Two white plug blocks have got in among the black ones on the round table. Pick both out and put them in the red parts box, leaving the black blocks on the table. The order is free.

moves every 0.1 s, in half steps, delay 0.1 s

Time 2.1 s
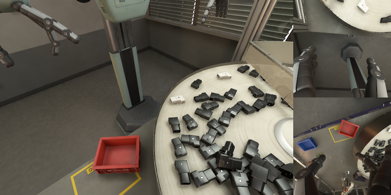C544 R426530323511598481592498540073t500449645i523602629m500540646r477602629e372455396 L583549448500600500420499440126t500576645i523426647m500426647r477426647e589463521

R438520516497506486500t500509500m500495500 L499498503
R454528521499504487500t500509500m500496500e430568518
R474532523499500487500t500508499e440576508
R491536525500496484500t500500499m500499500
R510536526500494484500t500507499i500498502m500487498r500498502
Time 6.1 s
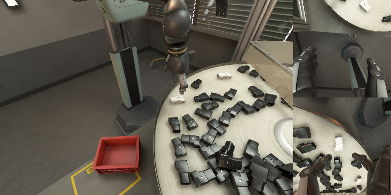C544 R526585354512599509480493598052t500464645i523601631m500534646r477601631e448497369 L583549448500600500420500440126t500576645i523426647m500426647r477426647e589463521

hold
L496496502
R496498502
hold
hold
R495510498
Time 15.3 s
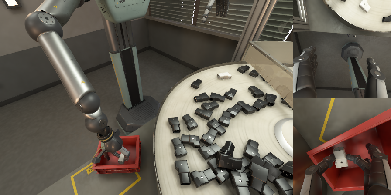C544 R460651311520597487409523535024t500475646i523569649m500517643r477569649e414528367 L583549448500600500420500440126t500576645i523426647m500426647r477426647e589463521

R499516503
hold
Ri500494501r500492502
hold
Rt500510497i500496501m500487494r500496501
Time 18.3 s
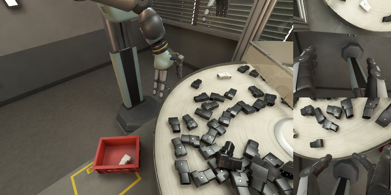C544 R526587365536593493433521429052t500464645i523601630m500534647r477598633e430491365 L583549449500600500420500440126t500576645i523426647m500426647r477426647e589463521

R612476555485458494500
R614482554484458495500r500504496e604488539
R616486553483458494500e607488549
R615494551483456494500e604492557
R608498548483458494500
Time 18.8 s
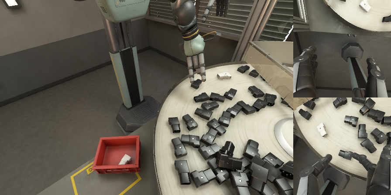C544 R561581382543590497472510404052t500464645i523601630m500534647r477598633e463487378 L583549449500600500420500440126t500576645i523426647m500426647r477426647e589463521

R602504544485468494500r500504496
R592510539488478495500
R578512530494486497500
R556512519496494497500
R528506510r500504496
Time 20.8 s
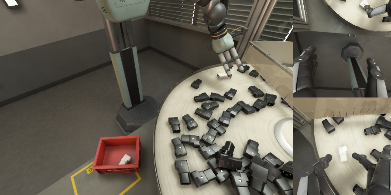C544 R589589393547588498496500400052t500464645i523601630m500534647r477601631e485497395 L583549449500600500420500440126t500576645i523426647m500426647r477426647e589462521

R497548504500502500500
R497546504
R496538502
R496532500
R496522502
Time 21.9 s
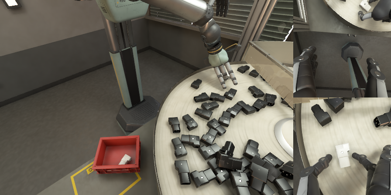C544 R589603394547588497495500400051t500464645i523601630m500534647r477603629e487506397 L583549449500600500420500440126t500576645i523426647m500426647r477426647e589462521

Rt500515500m500489498
Rt500510500m500490500
Rt500498500m500486496
R497500499t500508500m500485494
Rt500516499m500485494
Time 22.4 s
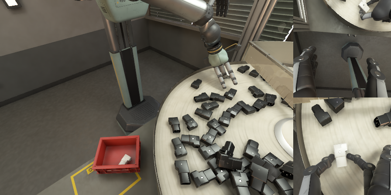C544 R589603394547588497495500400027t500470645i523601630m500515644r477603629e487506397 L583549449500600500420500440126t500576645i523426647m500426647r477426647e589462521

Rm500485493
hold
Rm500484492
hold
hold
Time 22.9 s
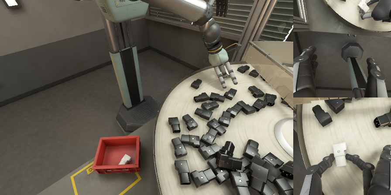C544 R589603394547588498495500400023t500473647i523601630m500514643r477603629e487506397 L583549449500600500420500440126t500576645i523426647m500426647r477426647e589462521

R496488497
R496472497
R500454500
R498442501
R496442502
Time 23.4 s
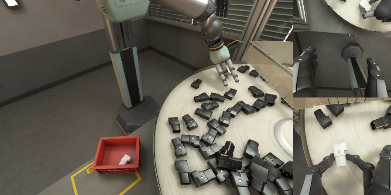C544 R590598393547588497495500400023t500474647i523601630m500515643r477603629e486502396 L583549448500600500420500440126t500576645i523426647m500426647r477426647e589463521

R496450502
R496472502
hold
hold
hold
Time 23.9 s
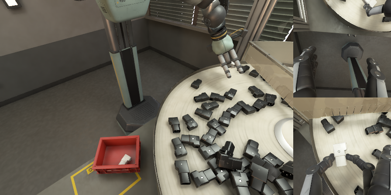C544 R590588394547588497495500400023t500474647i523601630m500515643r477603629e485495395 L583549449500600500420500440126t500576645i523426647m500426647r477426647e589462521

R471494493
R443490483501502502500
R414486472503508505500
R395488466503512510500
R381488458505520513500
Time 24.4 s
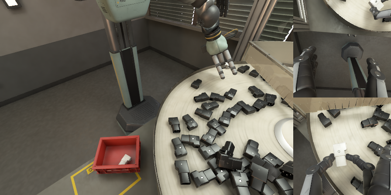C544 R579587390545589496492500400023t500474647i523601630m500515643r477603629e477491388 L583549449500600500420500440126t500576645i523426647m500426647r477426647e589462521

R375488455506524519500
R378488457505526522500
R384490459504528520500
R380494456504528520500
R377500455503528521500
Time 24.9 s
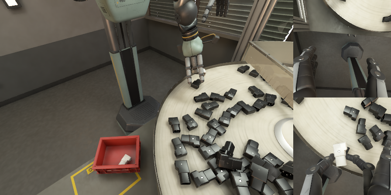C544 R547584378529595492470501405023t500474647i523601630m500515643r477603629e458483376 L583549449500600500420500440126t500576645i523426647m500426647r477426647e589463521

R375502448500530521500
R376504445499530519500
R378508444499528519500
R380514447497528520500
R382520446497530520500
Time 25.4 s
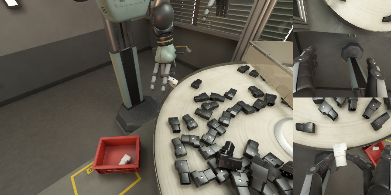C544 R514585364510599487446494416023t500474647i523601630m500515643r477603629e441480370 L583549449500600500420500440126t500576645i523426647m500426647r477426647e589463521

R383524445494530519500
R385528444494528517500
R386532446492528518500e468512492
R390536444492528518500e478516494
R394542440491528516500e479530491
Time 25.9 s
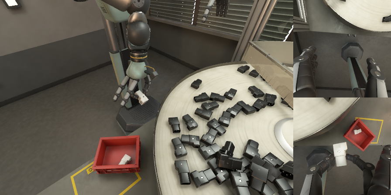C544 R483593349489598483427480434023t500474647i523601630m500515643r477603629e429482367 L583549449500600500420500440126t500576645i523426647m500426647r477426647e589463521

R399554441488528516500e479554486
R403568439486528517500e491568487
R415578437486526517500e504578491
R429586434485526515500e519588494
R448590442486520512500e525594500
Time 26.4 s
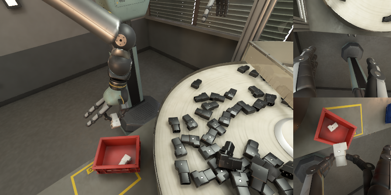C544 R454612330467592478417461460023t500474647i523601630m500515643r477603629e425501364 L583549448500600500420500440126t500576645i523426647m500426647r477426647e589463521

R463590450489514508500e531596506
R481578465494508506500e529584511
R495556475
R500534488
R503506496
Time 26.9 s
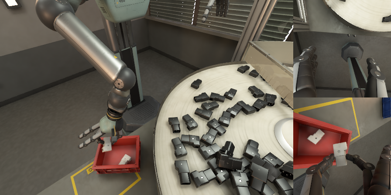C544 R447632318459588477416453471023t500474647i523601630m500515643r477603629e431519366 L583549448500600500420500440126t500576645i523426647m500426647r477426647e589463521

hold
hold
hold
hold
R501498502
hold
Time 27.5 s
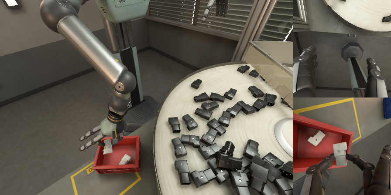C544 R447633318459588476416454471023t500474647i523601630m500515643r477603629e431519366 L583549448500600500420500440126t500576645i523426647m500426647r477426647e589463521

hold
R499498503
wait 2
R501516502e508524507
R501538502e513544511
R499556503e523554517
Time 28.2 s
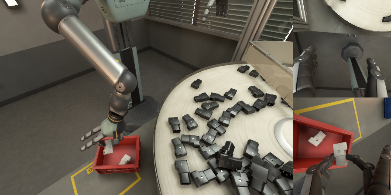C544 R448634318459588476416454471023t500474647i523601630m500515643r477603629e432521366 L583549449500600500420500440126t500576645i523426647m500426647r477426647e589463521

R500564500e527562524
R498566501e529566528
R498562501e532562530
R498548501e532548528
R499532503e527534524
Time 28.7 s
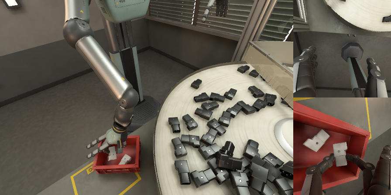C544 R448651318459588477416454471023t500474647i523601630m500515643r477603629e438537372 L583549448500600500420500440126t500576645i523426647m500426647r477426647e589463521

R499514503e516520516
R499502503
hold
hold
R498500501t500510498m500487495
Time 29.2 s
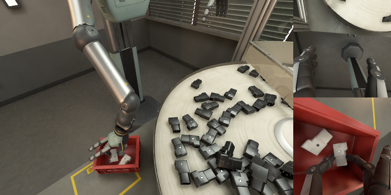C544 R448656318459588476416454471023t500474647i523601630m500515643r477603629e441541375 L583549449500600500420500440126t500576645i523426647m500426647r477426647e589463521

R499500503t500503499i500501500m500495498
R497498504t500499500m500500501
R497492504m500501500
R497478504t500499500i500501500
R497464504t500499500m500500499
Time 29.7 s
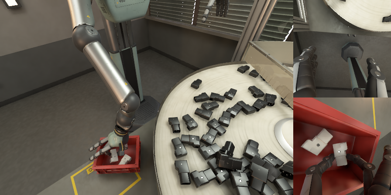C544 R448655318459588476416454471026t500473647i523601630m500517644r477603629e440541375 L583549448500600500420500440126t500576645i523426647m500426647r477426647e589463521

R496446502t500497500m500502500
R494430501t500493498m500508501
R495420503t500493498m500513502
R496410509t500493498i500501499m500516502
R497412527t500493499m500514502
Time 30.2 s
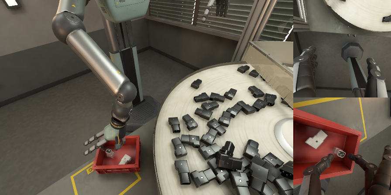C544 R447638318460588476416454471042t500467646i523602630m500526645r477603629e429524367 L583549448500600500420500440126t500576645i523426647m500426647r477426647e589463521

R495414541t500495499m500508501
R491424550e465442490
R488434552t500499500e480436493
R487446546e486442496
R490456535e496454497
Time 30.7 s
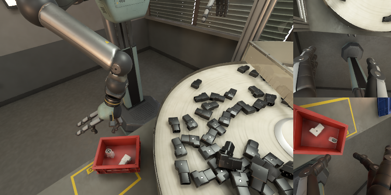C544 R446619328460588476416454471058t500461645i523603629m500537647r477603629e419511364 L583549449500600500420500440126t500576645i523426647m500426647r477426647e589463521

R493478520e502478499
hold
R499500503
hold
hold
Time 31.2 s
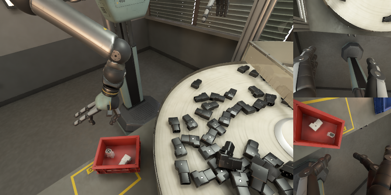C544 R444613333459588476416454471058t500461645i523603629m500537647r477603629e418504364 L583549448500600500420500440126t500576645i523426647m500426647r477426647e589463521

hold
R497498504
hold
hold
hold
hold
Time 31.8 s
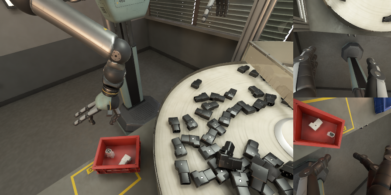C544 R444613333459588476416454471058t500461645i523603629m500537647r477603629e418504364 L583549448500600500420500440126t500576645i523426647m500426647r477426647e589463521

hold
hold
hold
hold
hold
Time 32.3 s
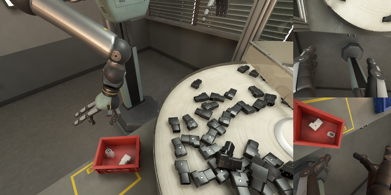C544 R444613333459588476416454471058t500461645i523603629m500537647r477603629e418504364 L583549448500600500420500440126t500576645i523426647m500426647r477426647e589463521

done
